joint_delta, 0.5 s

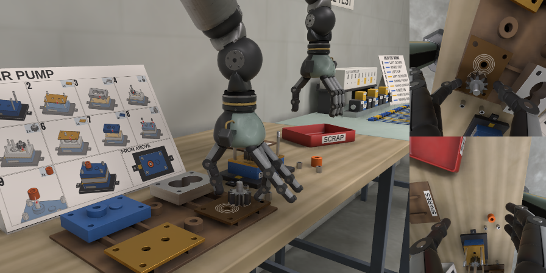R joints 91 48 -117 119 -66 -12 -21, 413 -235 142, 0 0 -100, -100 1 0, 103, tips 0 -61 145, 23 59 147, 0 59 147, -23 59 147. L joints 76 45 -121 118 -56 -27 -6, 346 216 47, 0 0 -100, 96 30 0, 58, tips 0 39 145, 23 -100 131, 0 -37 146, -23 -103 129. Torso joints 926. Base. Camera -32 737 287, 65 -73 -21, -75 -66 -1

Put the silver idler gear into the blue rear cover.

R500500500500500500500501t500500500i500500500m500500500r500500500 L497498500498502498499499t500500500i500497497m500500500r500500500 B500500500
